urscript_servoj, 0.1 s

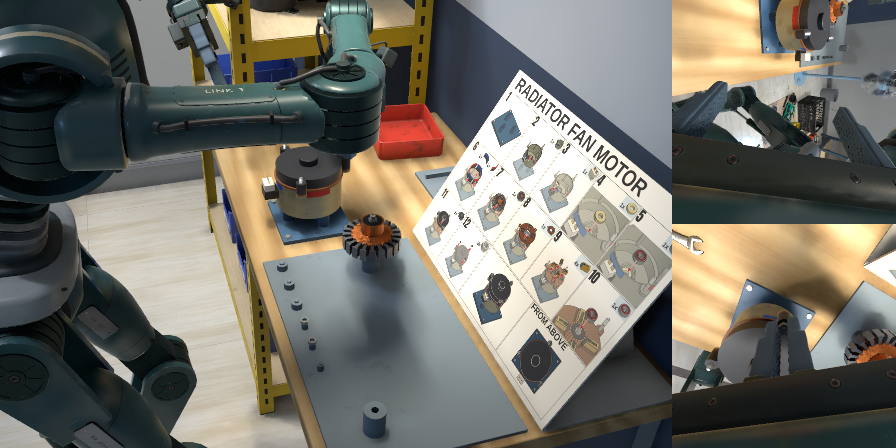R joints 88 8 -91 83 -92 88 -144, 456 31 124, 0 0 -100, 63 -78 0, 9. L joints 128 113 -131 134 -59 64 -172, 289 247 178, 19 -79 -59, -24 -62 75, 110. Torso joints 429. Base. Camera 139 -965 711, 24 78 -57, 96 -29 1
servoj([1.5351, 0.1449, -1.5943, 1.4538, -1.6029, 1.5377, -2.5158]) # right
rq_move(234) # right
servoj([2.2255, 1.9793, -2.2873, 2.3394, -1.0347, 1.1100, -3.0056]) # left
rq_move(0) # left
set_torso([0.429])
set_base([0.000, 0.000, 0.0000])

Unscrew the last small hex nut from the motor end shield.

rq_move(199) # right
set_base([0.000, 0.000, -0.0001])
